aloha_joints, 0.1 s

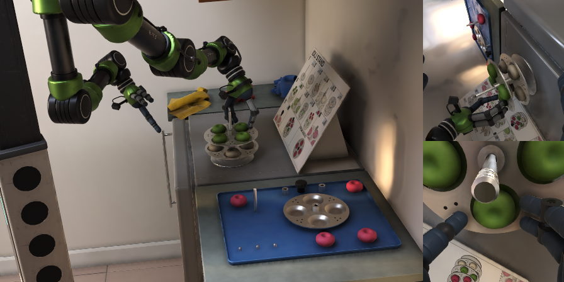R joints -42 48 35 -38 -97 -70, 586 137 959, 0 0 -100, -37 93 0, 51, tips 0 -35 146, 12 34 146, -12 34 147. L joints 52 -9 107 34 -106 -136, 345 299 985, 18 -92 -35, 30 39 -87, 126, tips 0 75 145, 12 -74 147, -12 -74 147. Torso joints 747. Base. Camera -230 -1378 1704, 38 82 -42, 89 -45 -7
[0.901, -0.152, 1.872, 0.597, -1.844, -2.378, 1.00, 0.000, 0.075, 0.145, 0.012, -0.074, 0.147, -0.012, -0.074, 0.147, -0.725, 0.833, 0.608, -0.659, -1.688, -1.216, 0.41, 0.000, -0.035, 0.146, 0.012, 0.034, 0.146, -0.012, 0.034, 0.147, 0.747, 0.000, 0.000, 0.000]

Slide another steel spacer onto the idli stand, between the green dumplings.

[0.901, -0.152, 1.872, 0.597, -1.844, -2.378, 1.00, 0.000, 0.075, 0.145, 0.012, -0.074, 0.147, -0.012, -0.074, 0.147, -0.718, 0.822, 0.702, -0.663, -1.756, -1.279, 0.41, 0.000, -0.035, 0.146, 0.012, 0.034, 0.147, -0.012, 0.034, 0.147, 0.747, 0.000, 0.000, 0.000]
